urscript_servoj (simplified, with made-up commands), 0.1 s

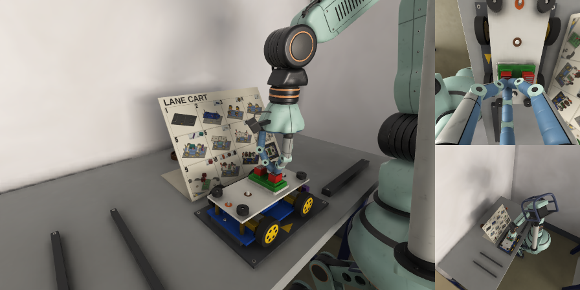R joints -60 -5 127 -12 53 97, 159 276 132, 0 0 -100, 87 -50 0, 1, tips 0 -7 147, 7 4 147, -8 5 147. Torso joints 165. Base. Camera -94 667 360, 71 -60 -37, -64 -76 0
servoj([-1.0545, -0.0931, 2.2174, -0.2106, 0.9297, 1.6968])
rq_move(254)
set_thumb([0.000, -0.007, 0.147])
set_index([0.007, 0.004, 0.147])
set_middle([-0.008, 0.005, 0.147])
set_torso([0.165])
set_base([0.000, 0.000, 0.0000])

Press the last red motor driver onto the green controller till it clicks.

servoj([-1.0540, -0.0915, 2.2189, -0.2110, 0.9266, 1.6971])
set_thumb([0.000, -0.005, 0.146])
set_index([0.004, 0.002, 0.147])
set_middle([-0.006, 0.003, 0.146])
